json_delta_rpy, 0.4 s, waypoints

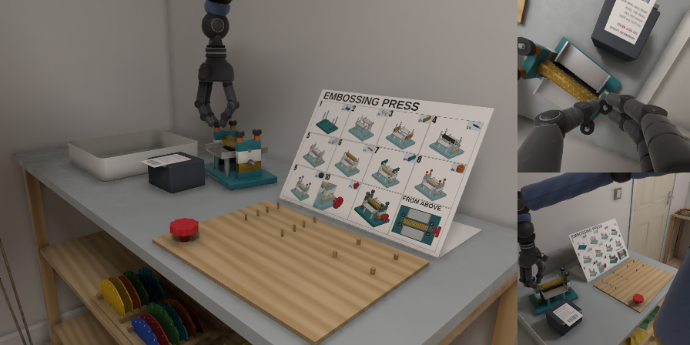R 785 108 160, -1 0 -100, -43 90 0, 11, tips 0 -19 176, 15 13 177, -15 17 178. Base. Camera 107 -975 389, 58 76 -29, 79 -61 0

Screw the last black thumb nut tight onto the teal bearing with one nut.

{"arm": {"position": {"x": -0.3, "y": 2.0, "z": 0.7}, "rotation": {"roll": -0.1, "pitch": -0.2, "yaw": -41.8}, "grip": 0.00, "thumb": {"thumb_x": 0.0, "thumb_y": 28.7, "thumb_z": -14.8}, "index": {"index_x": 0.0, "index_y": -17.9, "index_z": -8.0}, "middle": {"middle_x": 0.0, "middle_y": -26.6, "middle_z": -11.9}}, "base": {"forward": 0.1, "left": 0.0, "turn_left": 0.0}}
